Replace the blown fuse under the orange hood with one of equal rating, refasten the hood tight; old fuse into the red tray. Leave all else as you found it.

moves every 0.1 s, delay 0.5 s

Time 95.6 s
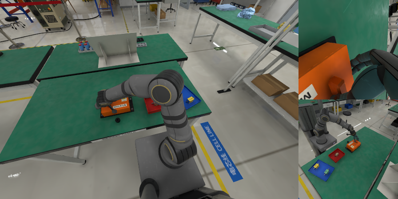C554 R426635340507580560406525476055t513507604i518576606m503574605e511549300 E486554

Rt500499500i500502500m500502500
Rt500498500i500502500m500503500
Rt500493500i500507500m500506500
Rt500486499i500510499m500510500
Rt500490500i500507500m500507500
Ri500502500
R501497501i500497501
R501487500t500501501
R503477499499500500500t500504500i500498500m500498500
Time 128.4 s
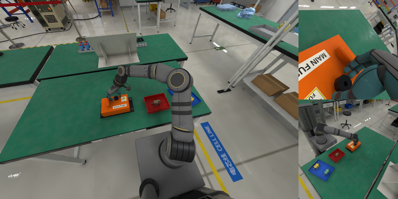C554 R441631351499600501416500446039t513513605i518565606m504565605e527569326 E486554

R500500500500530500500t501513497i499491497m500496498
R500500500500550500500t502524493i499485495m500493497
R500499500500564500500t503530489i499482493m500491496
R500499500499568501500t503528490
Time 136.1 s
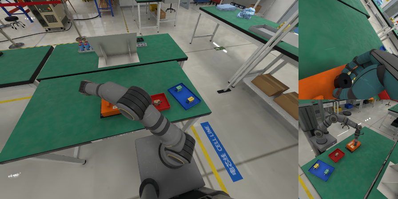C554 R441632352501600500573499568028t514518604i519559606m503559606e488559293 E486554

R501499498499438500500
R502499499499444501500
R502499500500450501500
R502500502500452501500
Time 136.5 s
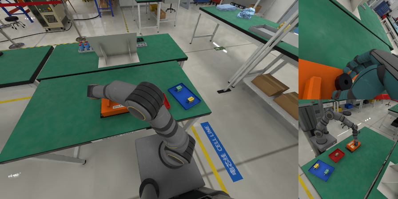C554 R441632352501600500515500599040t514513605i519566606m503566606e501548288 E486554

R501499502500454501500e538510544
R501499502499452501500
R500497502499446501500
R501496502499439502500
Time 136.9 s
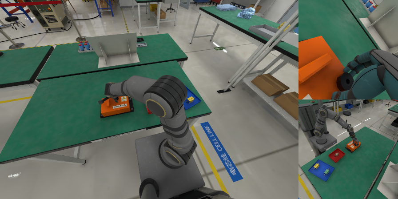C554 R441632351501600500445501584040t513513605i518565606m504565606e512545290 E486554

R501496502498435502500i499499499
R502496503498433502500
R502498502498433501500
R503500502498438501500t500504500i500497500m500496499
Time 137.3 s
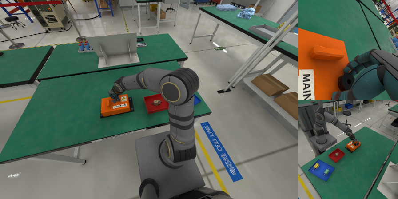C554 R441633351502600501409502541040t513513605i518566606m504565606e525550307 E486554

R502501501498458500500t500510500i500491501m500492500
R502501500499480500500t500512500i500489501m500488500
R502500500499496499500t500509500i500492500m500492500
R501499499500507500500t500506498i500498498m500501499
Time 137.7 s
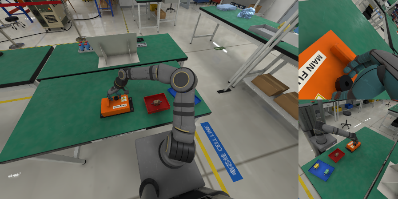C554 R441632351500600502406501465039t513513605i517564605m503564606e530569326 E486554

R501500500500527500500t501517494i500493496m500499497
R500500500500547500500t503526490i500487494m500495496
R500499499499561500500i500487496
R499498499499566501500t503525492i499484496m501491498
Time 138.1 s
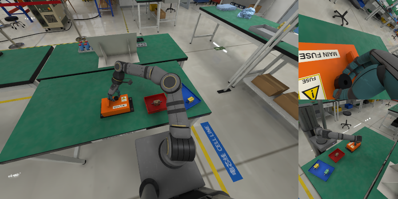C554 R441632351499600501432500427026t513518605i517557606m503557606e523577330 E486554

R499499499500567500500i499485496
R499500499500566500500
R499500500500559500500t505525491
R500499500501552501500e460472443
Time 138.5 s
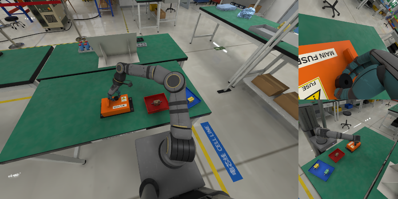C554 R441632351500600501411501455024t512521604i518557604m503558604e530568325 E486554

R500499500501547501500
R500499500500547500500
R500499500500548500500
R500499501501552500500
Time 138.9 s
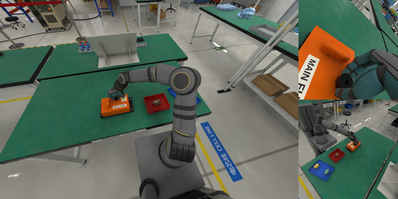C554 R441632351501600500405501532024t511521604i519556605m504558605e523549305 E486554

R500499501502558499500
R500499502501564499500t505524492i498484495
R500499502501567499500
R501499502501568499500
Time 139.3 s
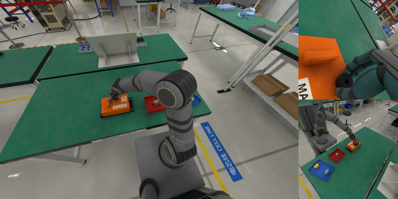C554 R441632351500600499438501579024t512522604i519557605m504558605e512545291 E486554

R501499501501568499500e457536518
R501500500500558499500
R502500499500536499500t507526491
R502499499500516499500
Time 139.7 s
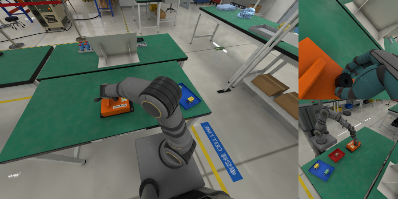C554 R441632352500600499503501600024t513521604i519557605m504558605e500549289 E486554

Rt511526491m500490496
hold
Rt512526491m499490496
R501499500500500500500
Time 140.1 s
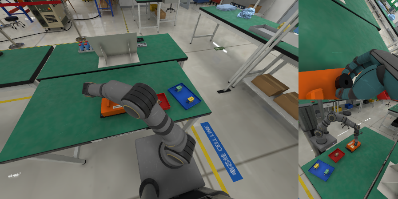C554 R441632352500600500571500571024t509521604i519556605m504558605e488560295 E486554

hold
Rt513526490
hold
Rt509518495i498490497m500494498
R501499500500500500500t502504499i500497499m500499499
R502499499499499500500t499499500i500501500m500501500
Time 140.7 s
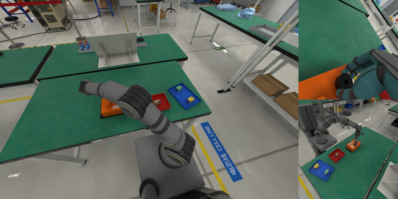C554 R441632352500600500576500565024t509521604i519557605m503558605e487560295 E486554

R502500499499498500500t499499500i500501500m500501500
R501500499499491500500t500498500i500502500m500502500
R500499500500471500500t500498500i500502500m500503500
R500499500500450500500t501493500i500507500m500507500
R500499499500437500500t502495500i499506500m500504500
R501499498500439500500t504505500i499495500m500495500
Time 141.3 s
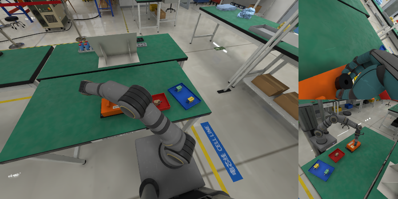C554 R441632352500600500575500566027t509519604i519558605m503559605e488560295 E486554

R501499499500460500500t503513500i499488500m500488500
Ri499488500m500488500
R500500500500497501500t501504499i499498499m500500499
R500500500500506501500t502516495i499490496m501498497
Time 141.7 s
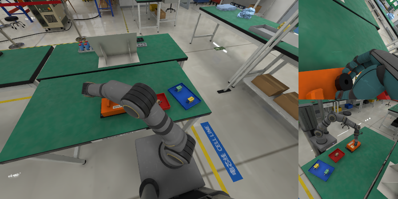C554 R441632352501600500545500589036t509515604i519563605m503564605e496552291 E486554

R500500500500521501500t503528489i499483493m501493496
R500499501500534500500t503526491
R501499501500543500500t504527490i499481494m501489497
R502499501500546500500t507530488i499479493m500488496
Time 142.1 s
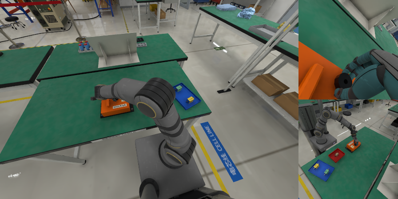C554 R441632352501600500501500600025t512520605i518558606m503557606e502548289 E486554

R503499501500546500500t511530488
R503499500500542499500t514531487i498481493
R503499499500528499500t517531487m500487495
R502499499500514500500
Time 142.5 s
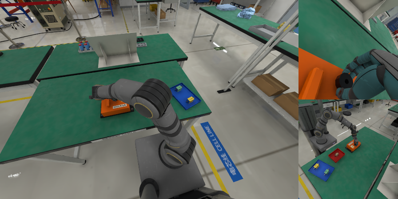C554 R441632352500600500527500596024t508522604i518558605m503559605e497552291 E486554

Rt519531487m501489496
hold
Rt521531487
R502499499499497500500
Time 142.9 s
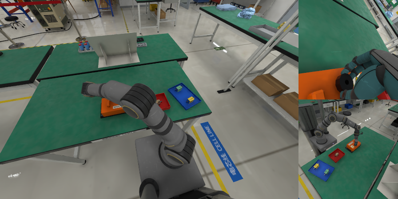C554 R441632352501600500571500570021t502523603i520555605m503558605e488560294 E486554

R502499499499487500500t522531486i497481493
R502499499500480500500t516522493i498487496m500493498
R501499500500483500500t503505499i499497499m500498499
Rt497500499i500499500m500501500
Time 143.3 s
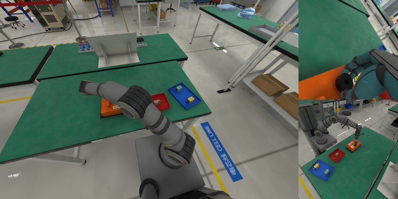C554 R441632352500600500575500566021t502523603i520556605m503558605e487560294 E486554

Rt496499499i500500499m500502500
Rt497499500i500501500m500502500
R501499500500500500500t499498500i500502500m500503500
Rt502492500i499507500m500507500
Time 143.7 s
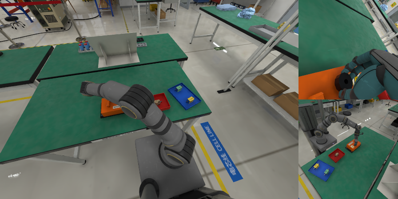C554 R441632352500600500564500577022t506522604i520557605m503558605e490557293 E486554

Rt506488501i499514500m500512500
Rt507489501i498511500
Rt507494501i498506500m500505500
hold
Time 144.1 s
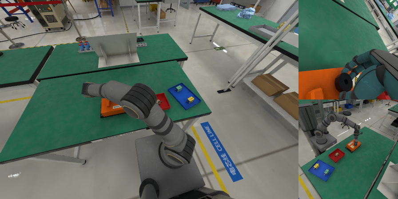C554 R441632352501600500561500579027t502520603i520559605m503561605e491557293 E486554

Rt503499500m500499500
R501497501
R501487501
R502476500499498502500t501498500i500501500m500501500
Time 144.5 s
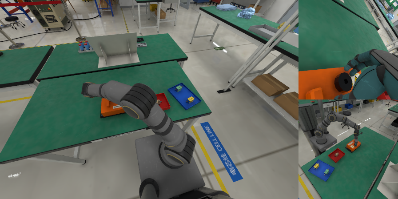C554 R441632352501600500561500579050t509509604i519571605m503572605e491556293 E486554

R505468497497494506500
R509467495494489510500t501497500i500503500m500504500
R512470494491485515500t500497500i500503500
R514475493489482517500t500497500i500503500
R515479492488481519500t500497500i500503500m500503500
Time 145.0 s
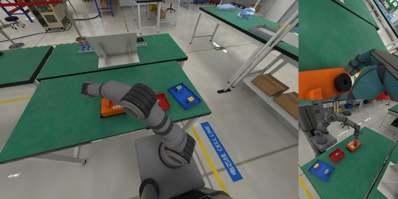C554 R441631352501600500561500579050t512508604i518571605m503571605e491556293 E486554

R515481492488480519500t500497500i500503500
R514482492488480519500t500496500i500504500m500504500
R513483493489481518500
R512485494490483516500t500497500i500503500m500503500
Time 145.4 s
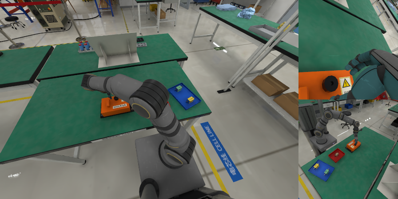C554 R443619350488599492549513586056t513505604i518574605m503574605e504547289 E486554

R510488496492486514500t500497500i500503500m500503500
R507491497494490511500i500502500
R505494498496493507500
R503496499
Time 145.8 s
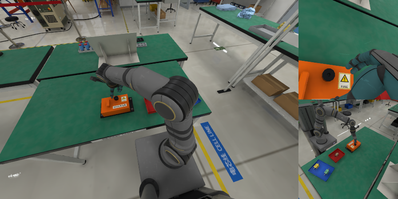C554 R447612346471592473522534592063t513501604i518578605m503577605e517542283 E486554

R502498500499498501500
hold
hold
hold
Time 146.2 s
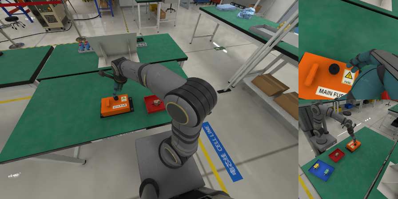C554 R450608344462584461502543590069t513498604i518580605m503580605e520541281 E486554

hold
R500500501
hold
hold
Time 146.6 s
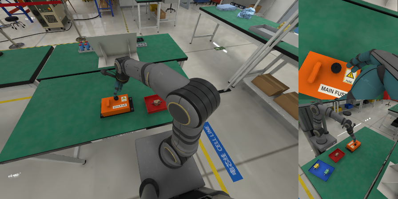C554 R451607344461582458498545589070t513498604i518581605m503581605e521540281 E486554

hold
hold
hold
hold
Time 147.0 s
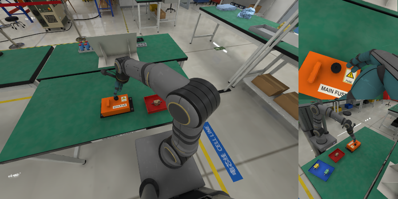C554 R450607344461582458498545589070t513498604i518581605m503581605e521540281 E486554

hold
hold
hold
hold
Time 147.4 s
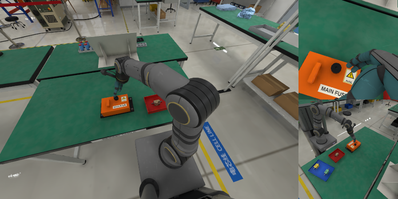C554 R450607344461582458498545589070t513498604i518581605m503581605e521540281 E486554

done
